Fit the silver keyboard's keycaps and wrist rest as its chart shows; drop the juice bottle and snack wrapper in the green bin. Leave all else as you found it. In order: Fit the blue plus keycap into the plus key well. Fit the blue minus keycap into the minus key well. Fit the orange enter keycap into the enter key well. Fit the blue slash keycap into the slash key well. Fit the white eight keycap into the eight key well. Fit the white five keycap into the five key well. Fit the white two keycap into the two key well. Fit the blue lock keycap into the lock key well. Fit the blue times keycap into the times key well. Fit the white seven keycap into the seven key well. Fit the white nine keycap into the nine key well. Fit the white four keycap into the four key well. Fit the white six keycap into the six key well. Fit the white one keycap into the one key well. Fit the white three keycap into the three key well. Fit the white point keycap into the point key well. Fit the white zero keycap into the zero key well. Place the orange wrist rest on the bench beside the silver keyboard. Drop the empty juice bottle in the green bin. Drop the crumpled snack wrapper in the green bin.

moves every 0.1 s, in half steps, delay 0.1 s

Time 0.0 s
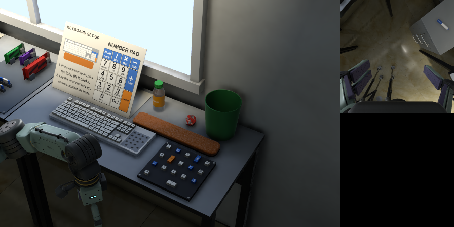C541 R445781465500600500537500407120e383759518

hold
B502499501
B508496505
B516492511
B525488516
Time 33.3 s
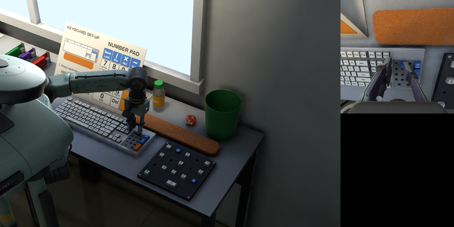C541 R465834613493600504585508448027e380782603

R500486500e502482499
R501480502e502478499
R500486500e503494500
R500496500e503498500
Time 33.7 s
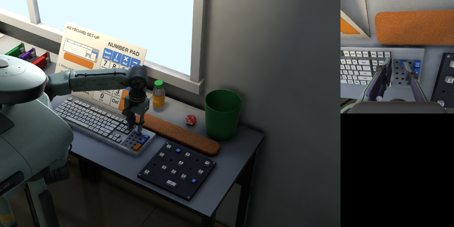C541 R465832613493600505585509448027e380779603

hold
hold
hold
hold
R508498494
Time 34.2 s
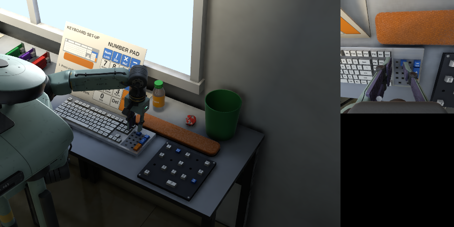C541 R465832613492600505585509448027e380779603

R521496488
R543494474499500498500
R562496463
R576500455498500497500
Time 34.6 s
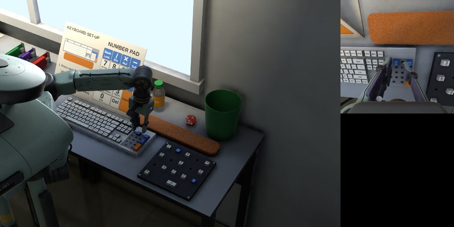C541 R470831611493600504585508448027e384779604

R582502450496500495500e571502510
R586500448495500494500e572502507
R588498448497500492500e577502504
R590498447497500492500e579502500
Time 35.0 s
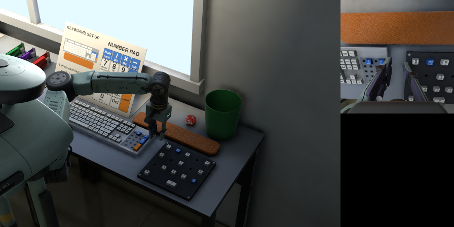C541 R489831599496600502585504448027e400779606

R592500446498500494500e585500495
R587504447e583502492
R581508451499500498500e582504487
R565518460e565508487
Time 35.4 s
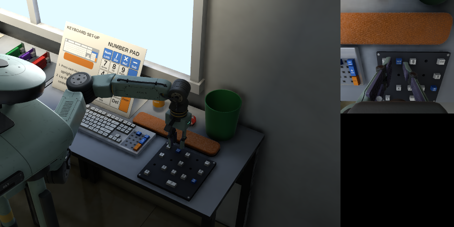C541 R509831587499600500585501448027e419780605

R543528474e540510491
R521528488
R506524495
hold
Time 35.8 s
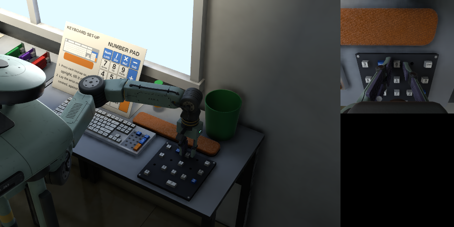C541 R517836583499600500586501448027e429781603

R498504501
hold
hold
hold
R500500500500500500484
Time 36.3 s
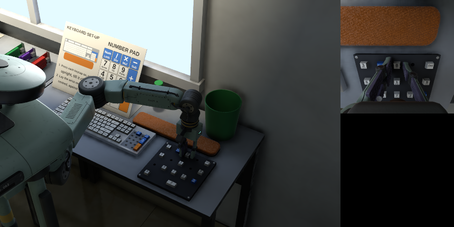C541 R516837583499600500586500448027e429782603

hold
hold
hold
hold
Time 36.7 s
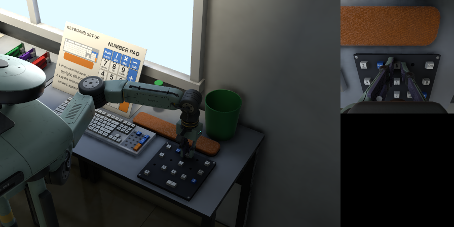C541 R516837583499600500586500448016e429782603

hold
R500494500500500500495
R500486500
R494474505
R480468510
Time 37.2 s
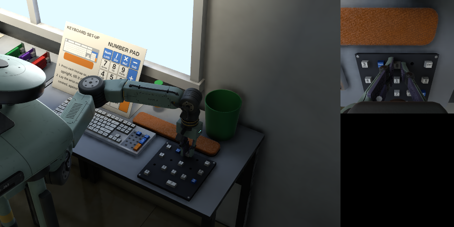C541 R516835583500600500586500448016e429782603

R457470519
R432484529e429494514
R415496539e412498515
R410500543e404502510
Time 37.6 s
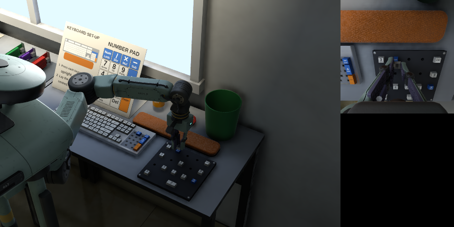C541 R505830588500600500586500448016e420780605

R411500545e405506505
R408498547e406504499
R408498544e409504494
R410500543e406506489
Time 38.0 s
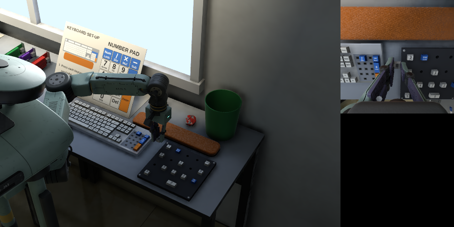C541 R486830597500600500586500448016e399781606

R415502542e411510486
R425506537e427510484
R444512528e443508487
R467518516
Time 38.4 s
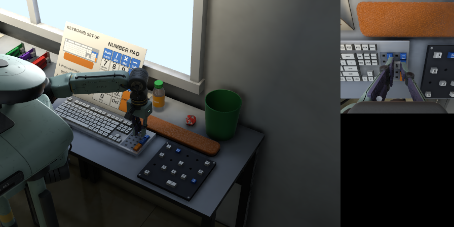C541 R469831606500600500586500448016e381782603

R487516507
hold
hold
hold
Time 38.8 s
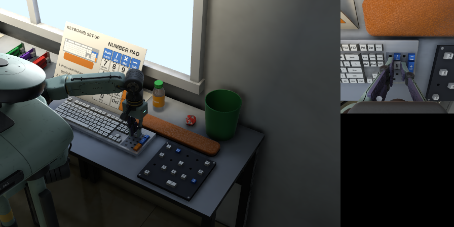C541 R466834607499600500586500448016e377784602

hold
hold
R502506499
R502512499
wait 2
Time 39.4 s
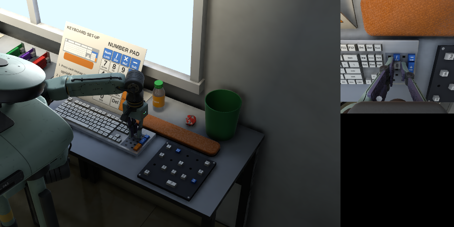C541 R466835607499600500586501448016e377785602

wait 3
R500500500500500500515
R500500500500500500512
hold
hold
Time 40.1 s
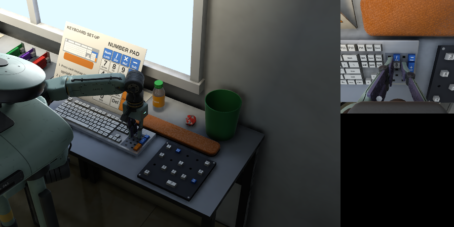C541 R466835607499600500586501448022e377785602

hold
hold
R498496501
R495490504502500503500
R490488510506500508500
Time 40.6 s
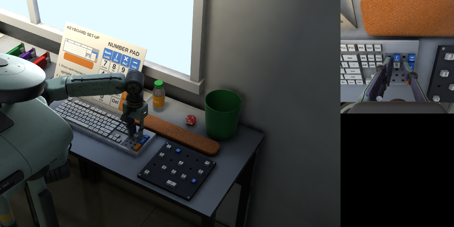C541 R466835607499600500586501448028e377785602

R484494512508500511500
R483504510505500511500
R491514504
R498508501
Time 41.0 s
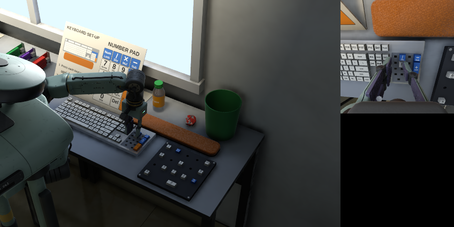C541 R463833609493600504585508448028e378782602

R500488500
R500482497
R500488497
R500496500
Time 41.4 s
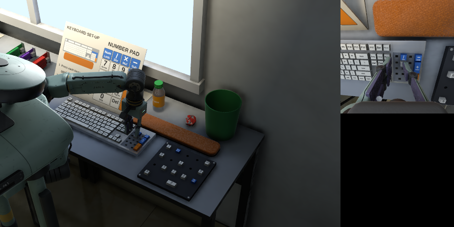C541 R463833609492600504585509448028e378781602

hold
hold
hold
R503498490e499482498
R505494476e500468497
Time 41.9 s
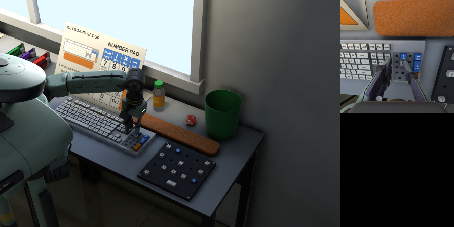C541 R463832609492600504585509448028e378781602

R514494451500500497500e508462497
R523496429499500496500e513474501
R530498412495500494500e524494505
R536500403494500492500e529504509
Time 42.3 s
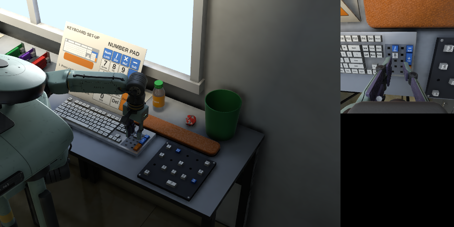C541 R465831602493600505585508448028e379774602

R534502401494500492500
R532502398495500494500
R532504398495500496500
R530506402e566494509
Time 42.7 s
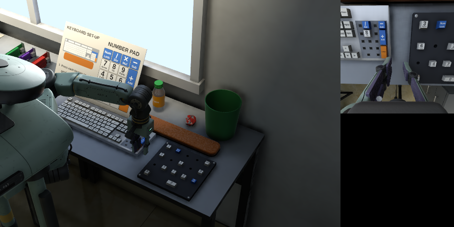C541 R473831578499600502586502448028e387775604

R524514421e559496507
R517524448499500498500e538504505
R508528474
R503526490
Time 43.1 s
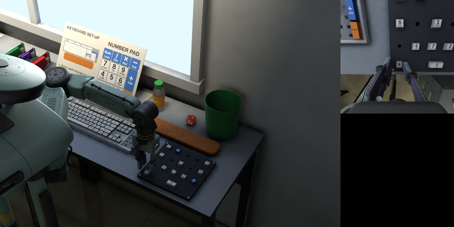C541 R478834561500600501586501448028e400774605

R500514500
hold
hold
R500500500
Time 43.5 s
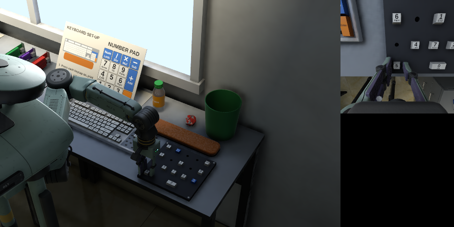C541 R478838560500600500586500448028e400776606

hold
hold
R500500500500500500484
hold
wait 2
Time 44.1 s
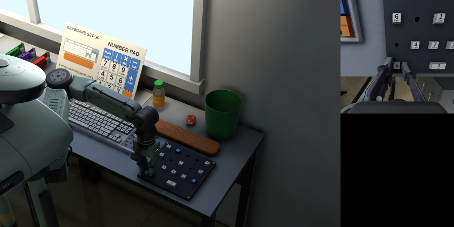C541 R478838560500600500586500448018e400776606

hold
hold
R498496501500500500495
R498486501
R495476511
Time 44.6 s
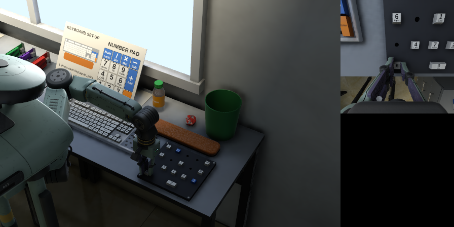C541 R478837560500600500586500448016e400776606

R492470526
R484474549
R476486572
R470498588e436506490
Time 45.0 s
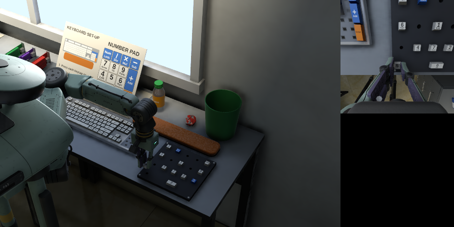C541 R476832566500600500586500448016e395775605

R468502592e435506488
R467500591e443504487
R467500591
R469502587
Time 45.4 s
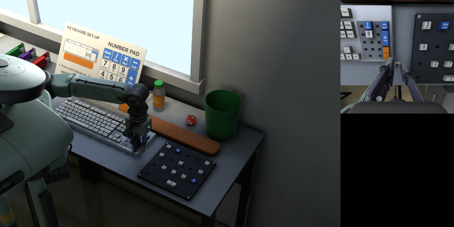C541 R470831585500600499586500448016e381776603

R475506578
R482512560
R489516535
R495514514
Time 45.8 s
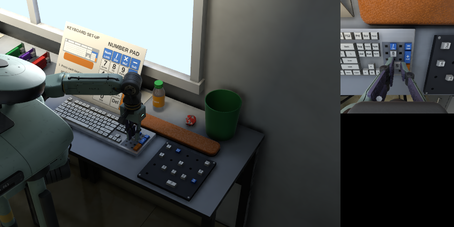C541 R464833601500600499586500448016e374779601

hold
hold
hold
hold
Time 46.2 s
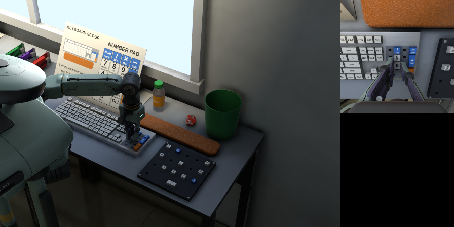C541 R463834603500600500586500448016e373780600

hold
R503506500
R504510502
R501508502
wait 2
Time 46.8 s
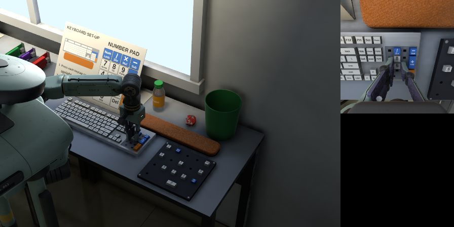C541 R464836603500600500586500448016e374781601

hold
hold
R503502500500500500515
R503502500500500500512
hold
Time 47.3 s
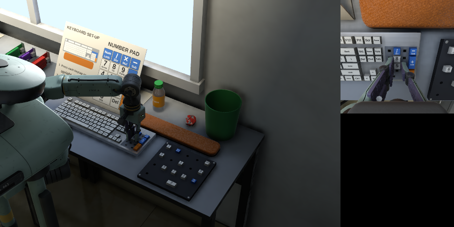C541 R464836603500600500586500448019e374781601

hold
hold
hold
R496494501501500502500
R492484503504500505500
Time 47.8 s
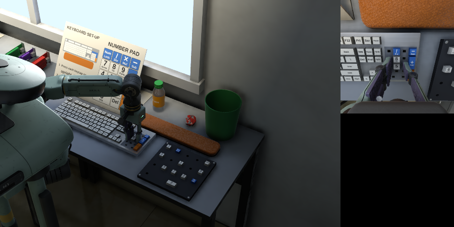C541 R464836603500600500586500448028e374781601

R489482505506500508500e504472499
R483490510505500511500e504474499
R483502510504500509500e502486499
R491512504
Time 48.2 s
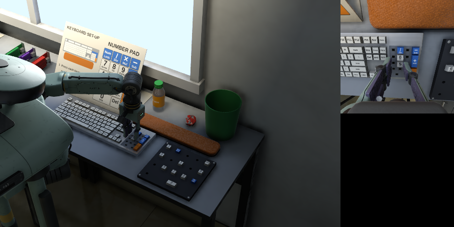C541 R462833604496600503585505448028e375777601

R497506500
R500486500
R500478500
hold
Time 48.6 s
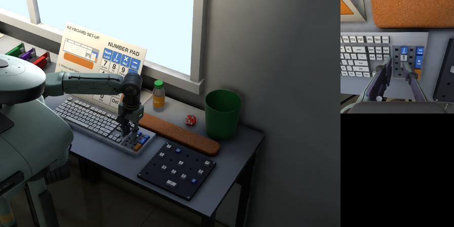C541 R460833605493600504585508449028e374776600

hold
hold
hold
hold
R508498494
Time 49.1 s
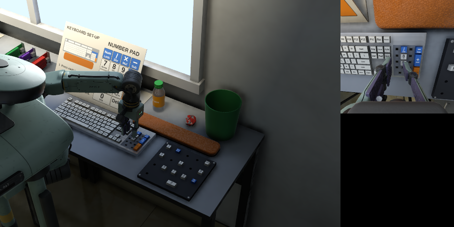C541 R460832605493600504585509448028e375775600

R518496484
R534494465
R551496448499500498500e549492514
R566500437498500497500e563494516
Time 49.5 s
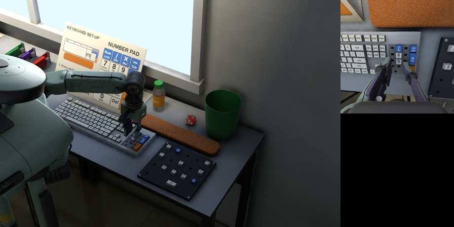C541 R464831601493600504585508449028e378775602

R574502432496500495500e575496515
R576502428496500495500
R573500427496500495500
R572498426497502492500
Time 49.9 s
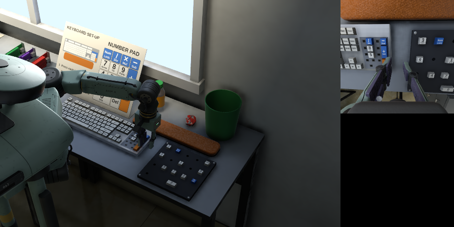C541 R479831587495600503586506448028e394774605

R574500424497500492500e580498501
R575500426496500495500e586494497
R575500426e593498492
R572502428e589498487
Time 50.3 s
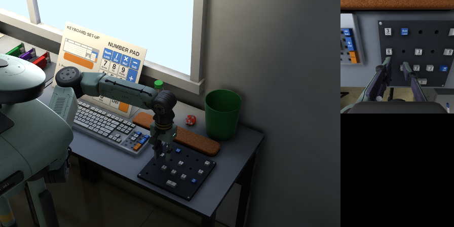C541 R495831571499600501585501448028e412774605

R568504431e586496482
R556514447
R539526465
R520530483
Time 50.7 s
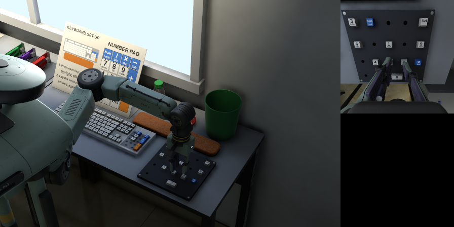C541 R508831558499600500585501448028e431773601

R506524495
R500514500
hold
hold
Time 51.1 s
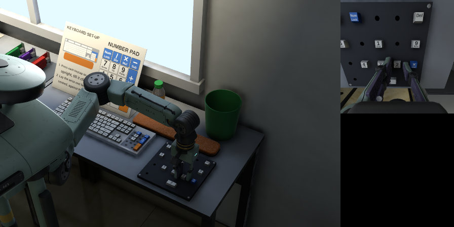C541 R512837555499600500585501448028e434776601

hold
hold
R500500500499500498484
hold
hold
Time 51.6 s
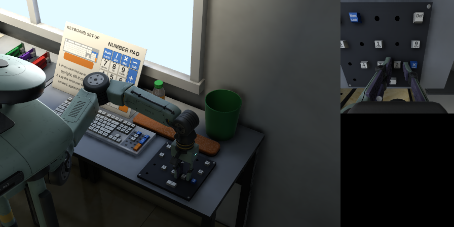C541 R512837555500600500585500448027e434777601

hold
hold
hold
R500494500
R500484500500500500496
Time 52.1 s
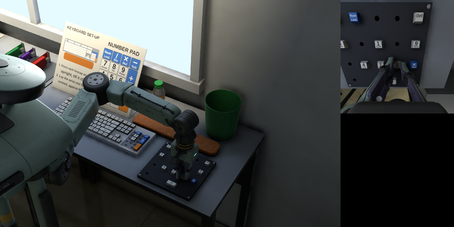C541 R512837555500600500585500448015e434777601

R489474508
R472466523
R449470542e435482515
R429486562e410488519
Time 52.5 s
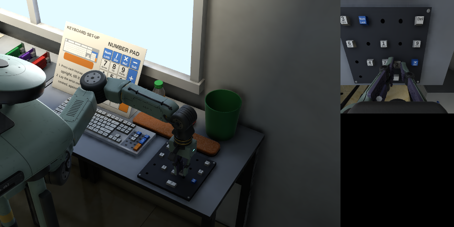C541 R510833556500600500585500448015e430775602

R417498573
R417502573
R417502573
R418502571e399504497
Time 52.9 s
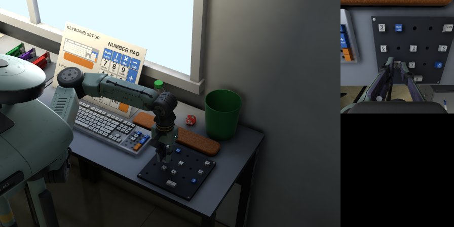C541 R495830569501600500585499448015e408775605

R417500573
R414498575
R416498571501500502500
R424504565e419504477
